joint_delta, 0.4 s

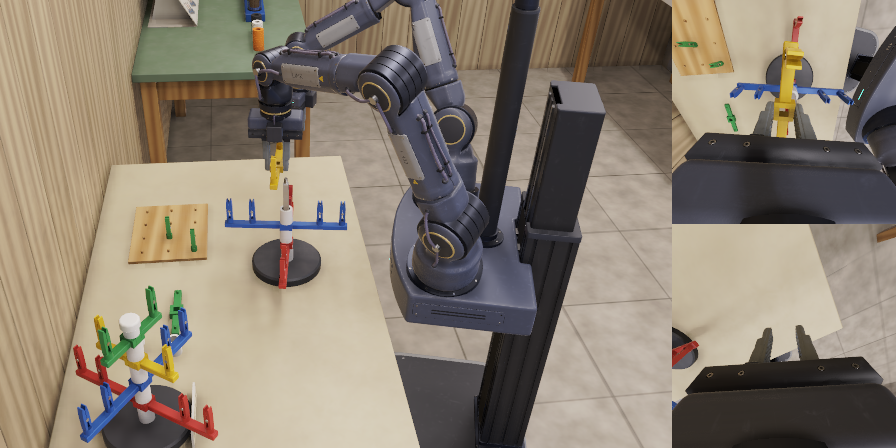R joints 8 23 0 99 -23 58 13, 455 -306 152, 0 0 -100, -16 -99 0, 33. L joints -26 27 5 89 -20 76 -46, 438 54 263, 0 0 -100, -99 -11 0, 27. Torso joints 505. Base. Camera 164 1361 1071, 9 -81 -59, -99 -13 3

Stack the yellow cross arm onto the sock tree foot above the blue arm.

L507466499556501471505473 B500500500
